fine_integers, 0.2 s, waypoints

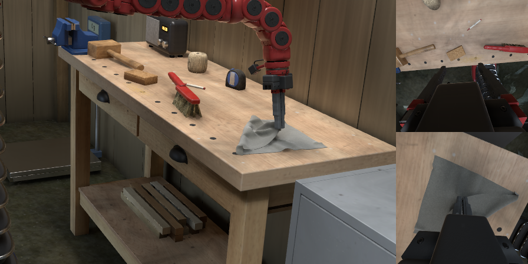R 696 -263 48, 2 -23 -97, -98 -21 3, 2. L 609 380 302, 0 0 -100, 0 -100 0, 80. Camera -336 -1637 595, 47 82 -32, 88 -47 7
69634,-26251,4820,23102,-18587,2333,247,60944,38007,30163,31398,11,-30,8000

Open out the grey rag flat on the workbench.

69683,-26220,4818,23115,-18602,2346,0,60935,37996,30174,31407,11,-14,8000
